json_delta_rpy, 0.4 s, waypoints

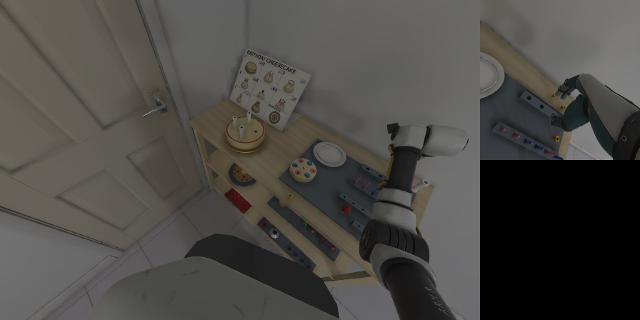R 636 -373 168, -1 -6 -100, 94 -34 1, 39, tips 15 20 124, 24 74 125, 7 74 125, -10 40 66, -21 39 60. Base. Camera 61 24 695, 55 22 -80, 37 -93 0

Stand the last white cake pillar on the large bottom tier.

{"arm": {"position": {"x": -21.5, "y": -122.4, "z": -28.8}, "rotation": {"roll": 3.4, "pitch": -0.6, "yaw": -11.0}, "thumb": {"thumb_x": 0.1, "thumb_y": -0.3, "thumb_z": 0.0}, "index": {"index_x": 0.0, "index_y": -0.3, "index_z": 0.0}, "middle": {"middle_x": 0.0, "middle_y": 0.1, "middle_z": 0.0}, "little": {"little_x": 0.3, "little_y": -0.1, "little_z": -0.1}}, "base": {"forward": -0.1, "left": 0.1, "turn_left": 0.0}}
